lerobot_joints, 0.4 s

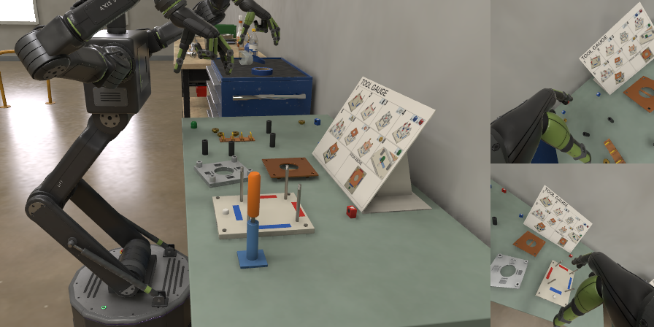R joints 49 109 -14 102 108 -86 7, 327 -492 346, 0 0 -100, 100 0 0, 96, tips 15 -12 123, 24 105 124, 6 106 125, -10 39 70, -22 38 62. L joints 114 9 -73 82 75 -103 69, 491 -30 360, 0 0 -100, -100 0 0, 96, tips 15 12 123, 24 -105 124, 6 -106 125, -10 -40 66, -21 -39 60. Torso joints 392. Base. Camera 377 -1505 517, 5 93 -37, 100 -5 2
{"right_j1.pos": 49.4, "right_j2.pos": 108.7, "right_j3.pos": -13.5, "right_j4.pos": 102.0, "right_j5.pos": 107.8, "right_j6.pos": -85.9, "right_j7.pos": 7.1, "right_grip.pos": 100, "right_thumb_x.pos": 15.0, "right_thumb_y.pos": -12.3, "right_thumb_z.pos": 123.0, "right_index_x.pos": 23.7, "right_index_y.pos": 105.4, "right_index_z.pos": 124.3, "right_middle_x.pos": 5.9, "right_middle_y.pos": 106.2, "right_middle_z.pos": 125.3, "right_ring_x.pos": -10.4, "right_ring_y.pos": 39.2, "right_ring_z.pos": 70.0, "right_little_x.pos": -21.7, "right_little_y.pos": 38.3, "right_little_z.pos": 62.1, "left_j1.pos": 114.5, "left_j2.pos": 8.9, "left_j3.pos": -73.2, "left_j4.pos": 81.6, "left_j5.pos": 75.3, "left_j6.pos": -102.5, "left_j7.pos": 69.3, "left_grip.pos": 100, "left_thumb_x.pos": 15.0, "left_thumb_y.pos": 12.3, "left_thumb_z.pos": 123.0, "left_index_x.pos": 23.9, "left_index_y.pos": -105.4, "left_index_z.pos": 124.4, "left_middle_x.pos": 6.0, "left_middle_y.pos": -106.1, "left_middle_z.pos": 125.3, "left_ring_x.pos": -9.9, "left_ring_y.pos": -40.1, "left_ring_z.pos": 66.2, "left_little_x.pos": -21.5, "left_little_y.pos": -38.8, "left_little_z.pos": 60.0, "t1.pos": 392.5, "forward.pos": 0.0, "left.pos": 0.0, "turn_left.pos": 0.0}

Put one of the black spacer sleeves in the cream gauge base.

{"right_j1.pos": 51.6, "right_j2.pos": 107.3, "right_j3.pos": -16.0, "right_j4.pos": 102.5, "right_j5.pos": 106.8, "right_j6.pos": -86.1, "right_j7.pos": 8.3, "right_grip.pos": 100, "right_thumb_x.pos": 14.9, "right_thumb_y.pos": -11.9, "right_thumb_z.pos": 123.1, "right_index_x.pos": 23.1, "right_index_y.pos": 105.6, "right_index_z.pos": 124.3, "right_middle_x.pos": 5.9, "right_middle_y.pos": 106.2, "right_middle_z.pos": 125.3, "right_ring_x.pos": -9.4, "right_ring_y.pos": 39.2, "right_ring_z.pos": 68.0, "right_little_x.pos": -20.7, "right_little_y.pos": 38.3, "right_little_z.pos": 60.1, "left_j1.pos": 114.4, "left_j2.pos": 8.9, "left_j3.pos": -73.2, "left_j4.pos": 81.7, "left_j5.pos": 75.3, "left_j6.pos": -102.5, "left_j7.pos": 69.4, "left_grip.pos": 100, "left_thumb_x.pos": 15.0, "left_thumb_y.pos": 12.0, "left_thumb_z.pos": 123.1, "left_index_x.pos": 23.1, "left_index_y.pos": -105.6, "left_index_z.pos": 124.3, "left_middle_x.pos": 6.0, "left_middle_y.pos": -106.2, "left_middle_z.pos": 125.3, "left_ring_x.pos": -10.0, "left_ring_y.pos": -40.2, "left_ring_z.pos": 66.1, "left_little_x.pos": -21.3, "left_little_y.pos": -38.9, "left_little_z.pos": 60.0, "t1.pos": 393.3, "forward.pos": 0.0, "left.pos": 0.0, "turn_left.pos": 0.0}
